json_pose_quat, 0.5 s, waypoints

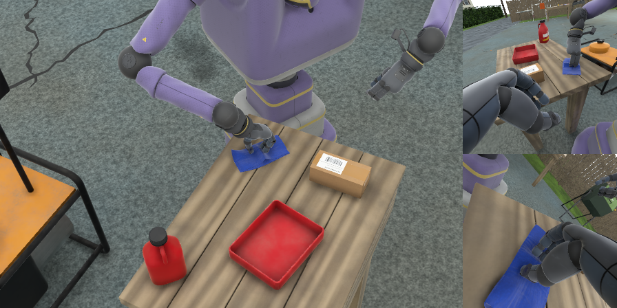R 314 -284 817, 11 -5 -99, 13 99 -4, 21, tips 27 19 106, 26 56 106, 7 56 106. L 410 45 939, -45 -23 -86, -48 88 1, 20, tips 27 -16 106, 26 -52 107, 7 -52 107. Camera 1289 -881 2112, -58 30 -75, 52 85 -6
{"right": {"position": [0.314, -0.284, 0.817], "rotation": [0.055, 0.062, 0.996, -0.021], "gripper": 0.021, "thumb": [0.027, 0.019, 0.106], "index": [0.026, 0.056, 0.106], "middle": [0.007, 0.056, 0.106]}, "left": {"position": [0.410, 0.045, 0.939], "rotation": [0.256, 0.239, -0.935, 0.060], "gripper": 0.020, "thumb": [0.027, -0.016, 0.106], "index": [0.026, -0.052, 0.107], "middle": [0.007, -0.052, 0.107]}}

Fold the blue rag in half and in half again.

{"right": {"position": [0.313, -0.285, 0.813], "rotation": [0.056, 0.062, 0.996, -0.025], "gripper": 0.000, "thumb": [0.026, 0.028, 0.106], "index": [0.026, 0.052, 0.107], "middle": [0.007, 0.052, 0.107]}, "left": {"thumb": [0.027, -0.017, 0.106], "index": [0.026, -0.052, 0.106], "middle": [0.007, -0.052, 0.106]}}
